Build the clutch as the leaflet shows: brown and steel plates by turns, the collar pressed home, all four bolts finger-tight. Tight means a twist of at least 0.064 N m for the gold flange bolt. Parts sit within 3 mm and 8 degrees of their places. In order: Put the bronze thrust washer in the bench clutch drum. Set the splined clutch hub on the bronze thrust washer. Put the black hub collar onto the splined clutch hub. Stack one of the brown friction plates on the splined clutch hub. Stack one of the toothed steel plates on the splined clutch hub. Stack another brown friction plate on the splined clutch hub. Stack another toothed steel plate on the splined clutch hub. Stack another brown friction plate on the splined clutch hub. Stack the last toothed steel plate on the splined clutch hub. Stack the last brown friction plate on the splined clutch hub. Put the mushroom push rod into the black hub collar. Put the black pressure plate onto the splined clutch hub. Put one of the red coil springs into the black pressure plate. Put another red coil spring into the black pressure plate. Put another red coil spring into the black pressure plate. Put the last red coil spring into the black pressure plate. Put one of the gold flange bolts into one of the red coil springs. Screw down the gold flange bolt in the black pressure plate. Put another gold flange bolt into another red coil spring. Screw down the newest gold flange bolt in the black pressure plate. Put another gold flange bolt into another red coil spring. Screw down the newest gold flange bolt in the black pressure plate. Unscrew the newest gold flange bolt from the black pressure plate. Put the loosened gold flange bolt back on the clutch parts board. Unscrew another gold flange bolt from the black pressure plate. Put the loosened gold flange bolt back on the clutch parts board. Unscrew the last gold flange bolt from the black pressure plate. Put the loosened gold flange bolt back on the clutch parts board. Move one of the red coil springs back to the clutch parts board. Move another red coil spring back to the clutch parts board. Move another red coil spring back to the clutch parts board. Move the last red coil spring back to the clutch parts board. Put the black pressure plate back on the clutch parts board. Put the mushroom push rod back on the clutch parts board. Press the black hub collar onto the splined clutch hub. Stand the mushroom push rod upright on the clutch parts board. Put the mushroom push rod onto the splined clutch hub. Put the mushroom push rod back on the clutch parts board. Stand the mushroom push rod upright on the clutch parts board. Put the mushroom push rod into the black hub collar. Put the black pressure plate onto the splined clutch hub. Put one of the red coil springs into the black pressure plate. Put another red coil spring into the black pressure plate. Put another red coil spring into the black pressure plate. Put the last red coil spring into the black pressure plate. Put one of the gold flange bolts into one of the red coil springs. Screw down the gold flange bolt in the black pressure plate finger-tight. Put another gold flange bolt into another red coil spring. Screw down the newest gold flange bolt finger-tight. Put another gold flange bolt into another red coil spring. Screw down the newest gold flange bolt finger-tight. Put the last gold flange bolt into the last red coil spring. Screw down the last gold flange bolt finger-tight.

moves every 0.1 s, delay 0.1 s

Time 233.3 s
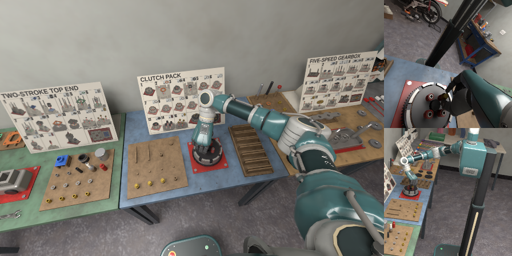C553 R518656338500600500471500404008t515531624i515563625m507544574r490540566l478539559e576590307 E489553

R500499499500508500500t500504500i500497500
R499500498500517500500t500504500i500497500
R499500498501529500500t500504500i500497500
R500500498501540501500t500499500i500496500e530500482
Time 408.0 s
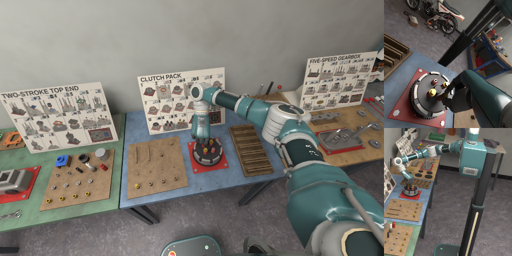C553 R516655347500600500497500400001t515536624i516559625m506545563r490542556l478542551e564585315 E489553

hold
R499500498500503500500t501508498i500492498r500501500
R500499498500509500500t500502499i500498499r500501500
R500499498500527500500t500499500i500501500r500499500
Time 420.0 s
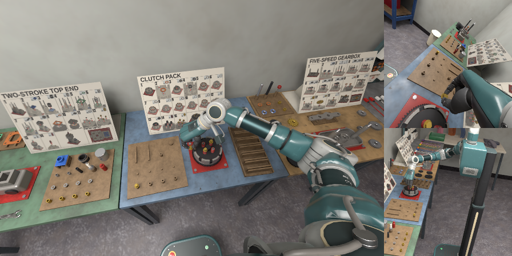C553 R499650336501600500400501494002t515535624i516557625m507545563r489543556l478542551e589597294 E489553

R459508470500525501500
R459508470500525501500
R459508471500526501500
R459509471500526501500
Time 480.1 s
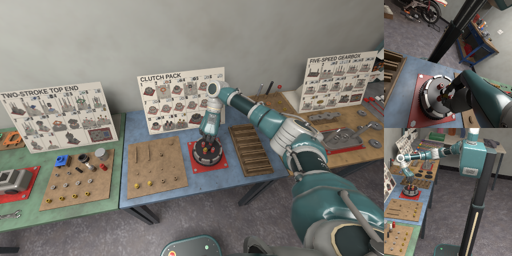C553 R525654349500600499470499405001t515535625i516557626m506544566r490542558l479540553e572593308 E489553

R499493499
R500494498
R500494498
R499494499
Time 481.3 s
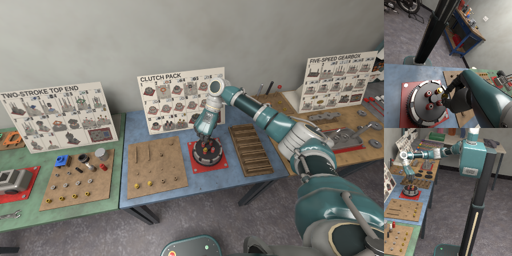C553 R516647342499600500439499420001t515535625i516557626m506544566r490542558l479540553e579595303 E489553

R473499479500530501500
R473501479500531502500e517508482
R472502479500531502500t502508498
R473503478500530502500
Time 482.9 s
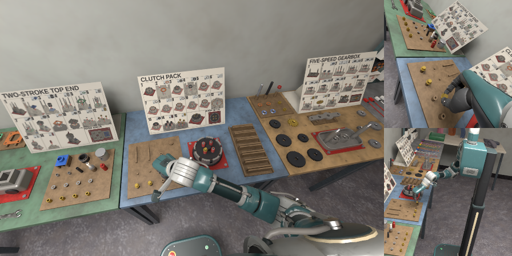C553 R473663311494600503429494570001t516535625i516557626m506544566r490542558l479540553e571628267 E489553

hold
R499501499
hold
R499500499
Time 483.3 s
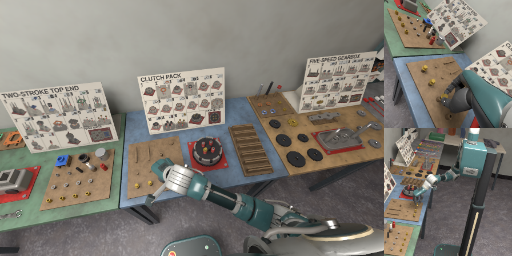C553 R472666310495600503433495574001t516535625i516557626m506544566r490542558l479540553e567631262 E489553

R499502500500500499500
R498504500500500498500
R498505500
R499505499501500499500
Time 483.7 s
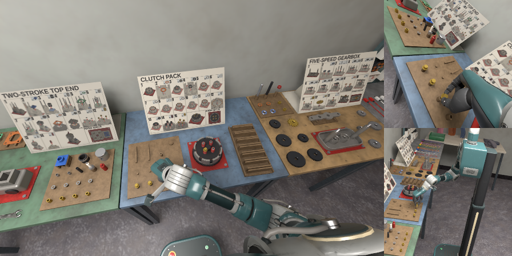C553 R471668310497600503433496574001t516535625i516557626m506544566r490542558l479540553e566631262 E489553

R499505499
R499505499
R499505499
R499505499
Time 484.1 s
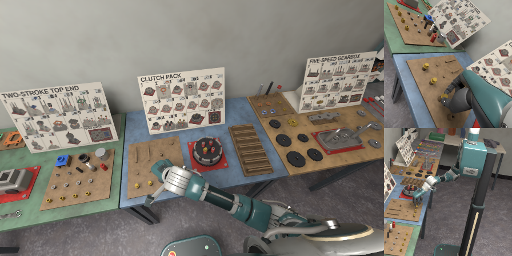C553 R471670311498600503433496574001t516535625i516557626m506544566r490542558l479540553e566631262 E489553

R499506499
R500505499
R500503499
R500500499
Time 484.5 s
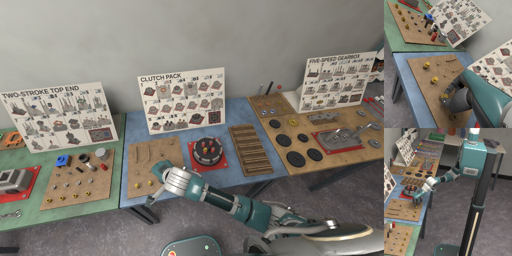C553 R471672311497600504433495574001t516535625i516557626m506544566r490542558l479540553e566631261 E489553

hold
R499500499
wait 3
Rt500504499i500496499
Rt501500500i500499500
R500499499t500499500i500501500
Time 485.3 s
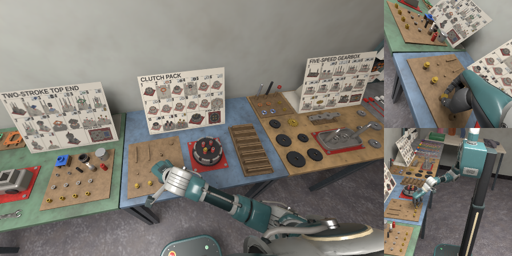C553 R471671311498600503433496574001t515535625i516558626m506544566r490542558l479540553e566631261 E489553

Rt500498500i500502500
Rt500498500
R499500499t500497500i500503500
Rt500494499i499507499m500500502r500500502l500500502
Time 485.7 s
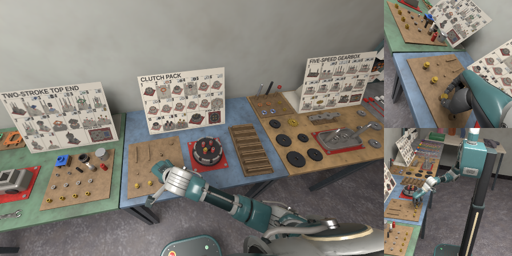C553 R471671311497600503433496574004t515532625i516559626m506544566r490542558l479540553e566631261 E489553

Rt500497499i499506499m500500505r500498503l500499504
Rr500497504
Ri500501500m500501504r500498503l500499504
Rm500500502r500500502
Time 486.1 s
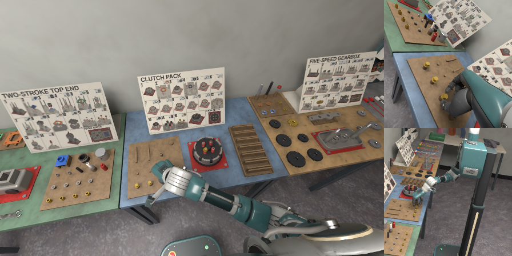C553 R471671311498600503433496574011t515528624i515566625m506544570r490539562l478539557e566631261 E489553

R499499499m500500502r500500502
R499495499m500500502r500500502
R500490499m500500502l501500501
R500483499m500500502r500501501
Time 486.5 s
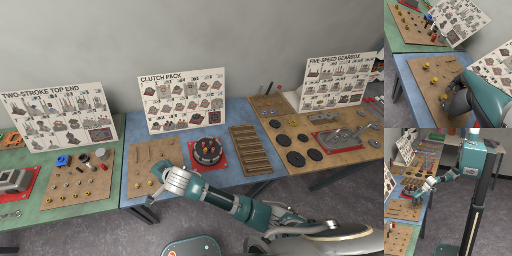C553 R471669311497600503433496574011t515528624i515566626m506544573r490539565l479539559e566631261 E489553

R500475499
R506470503499506500500r500501501
R517470510499515500500
R527476516499521499500
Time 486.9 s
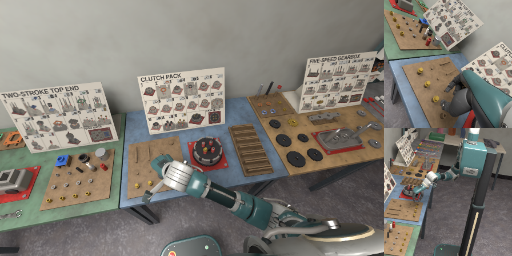C553 R475658313497600503441496581011t515528624i515566626m506544574r491540566l479539560e565631262 E489553

R535485521499523499500
R538491524499524500500
R540494524499524500500e509498498
R540494525499524499500e508497500
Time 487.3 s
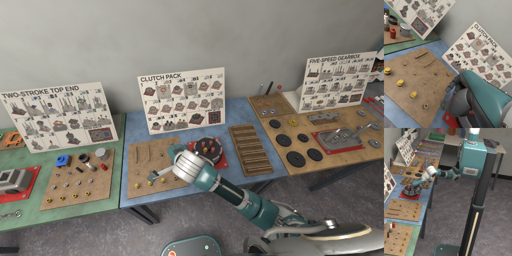C553 R491653322498600501472498596011t515528624i515566626m506544574r491540566l479539560e568631260 E489553

R540493525499523499500
R539493524499523499500
R539493524500524499500
R535497522500523499500
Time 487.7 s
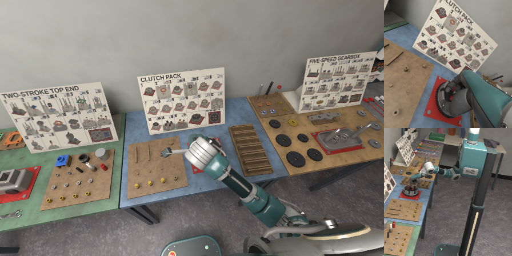C553 R507650332499600500502500600011t515528624i515566626m506544574r491540566l479539560e569630260 E489553

R529505518499522499500
R520508512499517499500
hold
R501500500
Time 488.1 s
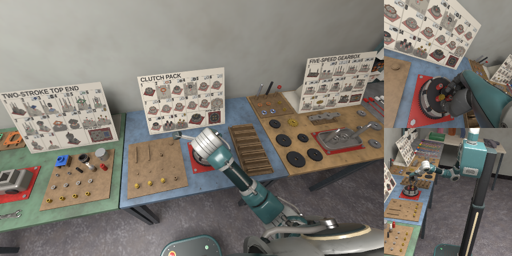C553 R518652339500600499530501595011t515528624i515566626m506544574r491540566l479539560e567631260 E489553

hold
hold
Re510495508
Re523486519
Re529480526
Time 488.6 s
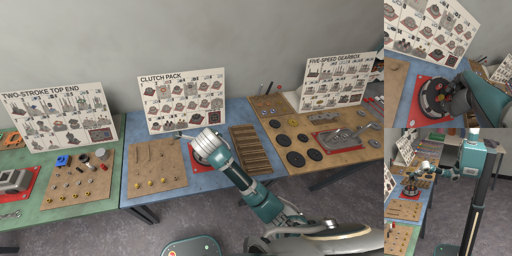C553 R518652339500600500530500595011t515528624i515566626m506544574r491540566l479539560e572628264 E489553

Re528476527
Re526475527
R498499499e523473527
Re520473526
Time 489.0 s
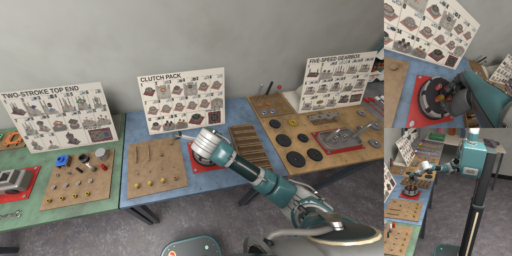C553 R518652339501600500530500595011t515528624i515566626m506544574r491540566l479539560e580621273 E489553

Re518472525
Re515473523
R500499499e510481515
hold
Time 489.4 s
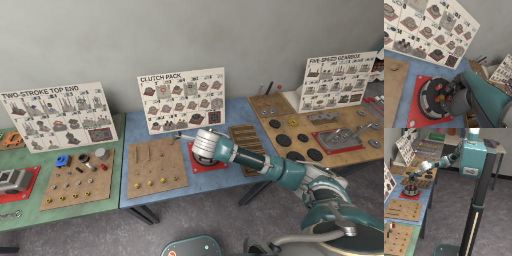C553 R518652339501600500530500595011t515528624i515566626m506544574r491540566l479539560e588608285 E489553

hold
R499501498
R499509498501501500500
R498515499501502501500
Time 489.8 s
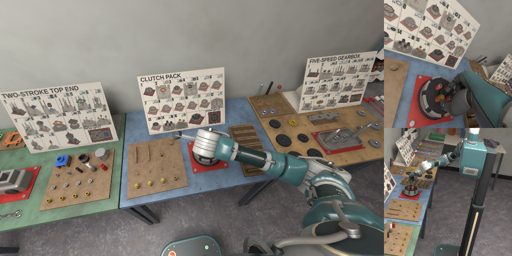C553 R518652338500600500530500595011t515528624i515566626m506544574r491540566l479539560e588608284 E489553

R498511499
hold
hold
hold
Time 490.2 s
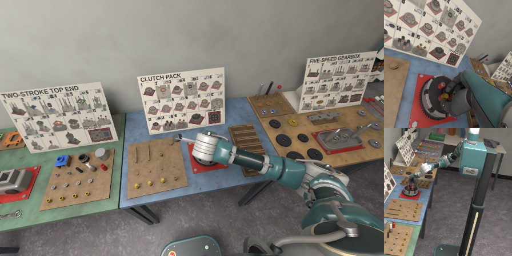C553 R518656338499600500532500595011t515528624i515566626m506544574r491540566l479539560e587609284 E489553

Rt499503501i500495500
hold
Rt500504500i501494500
Rt500506500i500494500
Rt500506500i500494500
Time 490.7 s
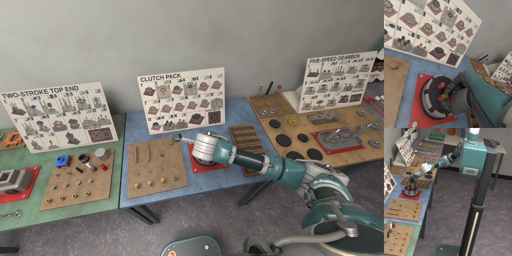C553 R518656338499600500532500595004t515533625i516559626m506544574r491540566l479539560e587609284 E489553

Rt500505500i500499500
Rt501503499i501494498
Rt501509497i502488496m500500498r499500498l500500498
Rt501515494i503482493m500500497r500500497l500500497
Rt502517493i504481492m500500497r500500497
R499500498t502518494m500500497r500500497l501500497
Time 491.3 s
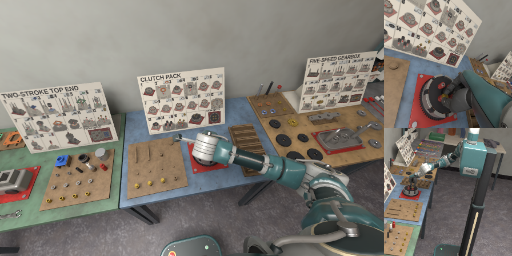C553 R518656338499600500532500595000t515536624i516557626m506544572r490540564l479539558e587609283 E489553

Rm500500497r500500497
Rm500500497r500500497l501501498
Rm500500497r500500497l500500498
Rt501514495i498485494m500500497l500500498
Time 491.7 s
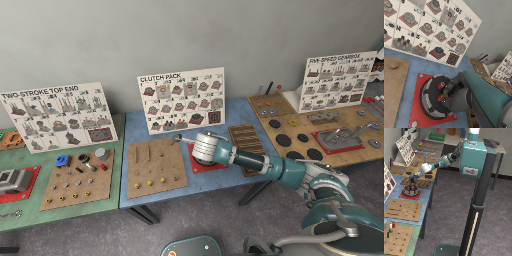C553 R517656338499600500532500595000t515537624i521556625m506544569r490540560l479540555e587609283 E489553

Rt502508498i497490497m500500497r500501497l500500498
Rt503507498i498491497m500500497l500501498
R502500499t505509497i501489496
R502500499500498499500t506512496i502488495m500501498r499501499l500501499
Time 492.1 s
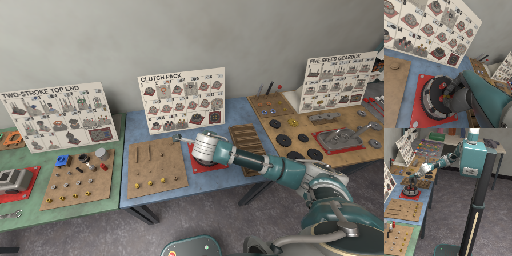C553 R517656338499600500532500595000t512536624i517555625m507544564r491541557l479540552e588609283 E489553

R503500499500489499500t505515495i502487495l500501499
R503500499499480499500t505517494i502486494r499502499
R503500499499475499500t504517494i502484494
R503501500500474499500t502517494i502484493e522478499
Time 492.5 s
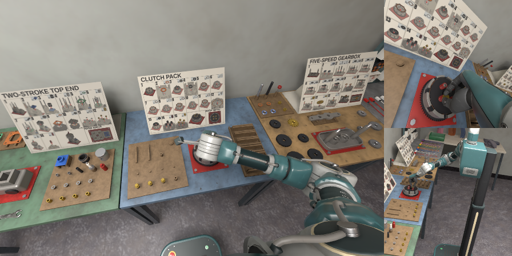C553 R518656338500600500512500599000t515536624i518554625m507545563r490542556l478541551e594604283 E489553

R502501500500474499500
R502501499500475499500t499517494
R502501499500475500500
R502501499500474500500
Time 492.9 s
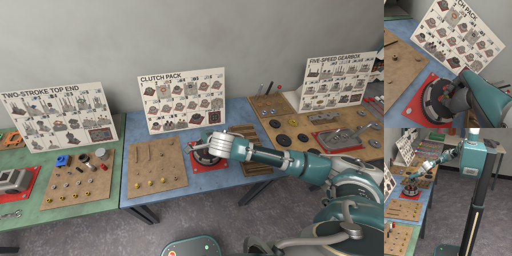C553 R518656339501600500474500597000t517536624i518554625m507545563r490543556l478541551e601596282 E489553

R503501500500474500500
R503501500500476500500t496515494
R503500501500486500500
hold
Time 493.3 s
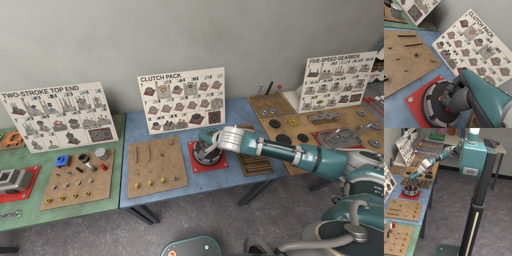C553 R517656338500600500442500581000t517539624i518554625m507545563r490543556l478541551e605590283 E489553

Rt500514495
hold
R504501501500497499500
R504502502500488498500t499512496i501487495
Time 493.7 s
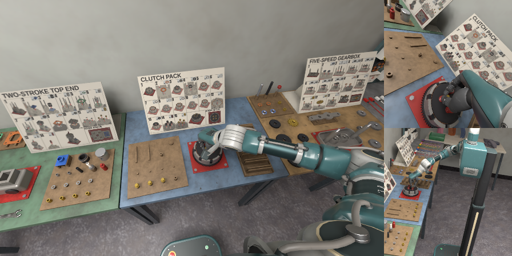C553 R518656338499600500440500580000t518539624i518554625m507545563r490543556l478541551e605589283 E489553

R505503502501478498500t499511496e504482508
R505503502500471498500t498510496i501488495e503473515
R505502502500469498500i501489495e499469520
R505502502500469499500t496509497e496472520
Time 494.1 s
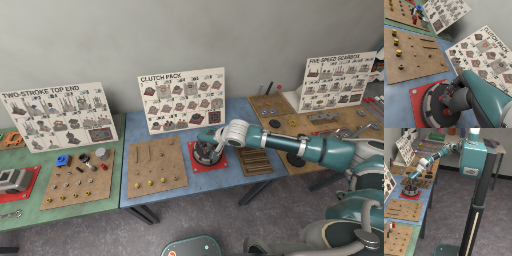C553 R518656339501600500417501555000t521540623i517554625m507545563r490543556l478541551e605580289 E489553

R505502503500468499500t495508497i501489496
R505502503500467499500
R504502503500467499500
R503502502500464500500e484504515
